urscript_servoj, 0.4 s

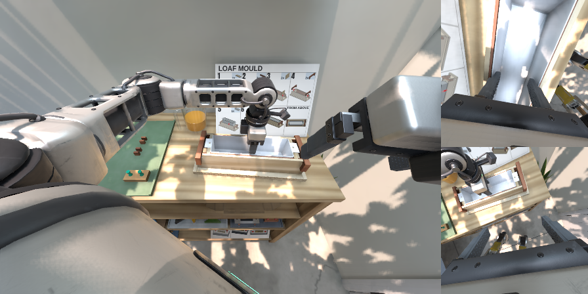R joints -38 147 77 133 -70 69 -104, 313 -58 318, 38 14 -91, 34 -94 0, 110. L joints 75 32 -82 93 -103 90 -4, 467 122 87, 1 0 -100, -90 -43 -1, 58. Torso joints 459. Base. Head 30 48. Camera 108 40 481, 58 34 -74, 50 -87 0
servoj([-0.6581, 2.5632, 1.3392, 2.3178, -1.2165, 1.1957, -1.8182]) # right
rq_move(0) # right
servoj([1.3107, 0.5572, -1.4362, 1.6238, -1.7976, 1.5701, -0.0726]) # left
rq_move(121) # left
set_torso([0.459])
set_base([0.000, 0.000, 0.0000])
set_head([0.5248, 0.8380])

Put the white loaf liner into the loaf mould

servoj([1.3045, 0.5567, -1.4392, 1.6201, -1.8029, 1.5631, -0.0743]) # left
rq_move(114) # left
set_base([0.000, 0.000, -0.0002])
